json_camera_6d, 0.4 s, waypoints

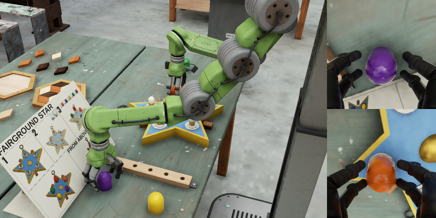R 58 -82 1629, 0 82 57, -34 53 -77, 50, tips 19 -33 146, 18 33 146, -18 33 146, -18 -34 146. L -202 237 1248, -1 82 58, -73 39 -56, 68, tips 19 42 147, 18 -42 147, -18 -42 147, -18 42 147. Base. Camera 941, 0 -82 -57
{"right": {"position": [0.058, -0.082, 1.629], "rotation": [0.941, 0.193, -0.277, -0.338, 0.535, -0.775], "gripper": 0.050, "thumb": [0.019, -0.033, 0.146], "index": [0.018, 0.033, 0.146], "middle": [-0.018, 0.033, 0.146], "ring": [-0.018, -0.034, 0.146]}, "left": {"position": [-0.202, 0.237, 1.248], "rotation": [0.678, 0.426, -0.599, -0.735, 0.387, -0.557], "gripper": 0.068, "thumb": [0.019, 0.042, 0.147], "index": [0.018, -0.042, 0.147], "middle": [-0.018, -0.042, 0.147], "ring": [-0.018, 0.042, 0.147]}, "base": [0.000, 0.000, 0.000]}

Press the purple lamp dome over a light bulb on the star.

{"right": {"position": [0.059, -0.081, 1.630], "rotation": [0.941, 0.193, -0.278, -0.338, 0.534, -0.775], "gripper": 0.069, "thumb": [0.018, -0.043, 0.146], "index": [0.018, 0.043, 0.146], "middle": [-0.018, 0.043, 0.146], "ring": [-0.018, -0.043, 0.146]}, "left": {"position": [-0.202, 0.237, 1.248], "rotation": [0.678, 0.425, -0.599, -0.735, 0.387, -0.557], "gripper": 0.068, "thumb": [0.019, 0.042, 0.147], "index": [0.018, -0.042, 0.147], "middle": [-0.018, -0.043, 0.147], "ring": [-0.018, 0.043, 0.147]}, "base": [0.000, 0.000, 0.000]}
